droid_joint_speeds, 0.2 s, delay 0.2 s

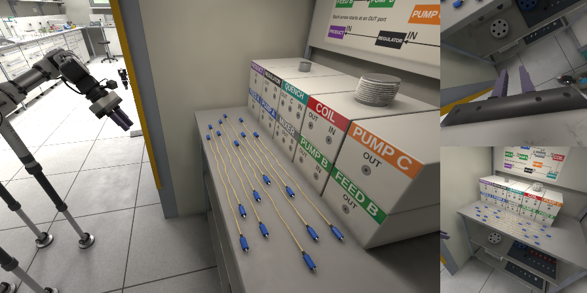R joints -76 106 76 125 -85 -73 -56, 725 67 99, 53 1 -85, 2 -100 0, 24. Torso joints 575. Base. Camera 1103 -575 454, -5 82 -56, 100 6 0

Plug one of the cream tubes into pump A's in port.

[0.00, 0.00, 0.01, 0.00, 0.00, 0.01, 0.00, 0.78, 0.088, 0.000, 0.000, 0.00]
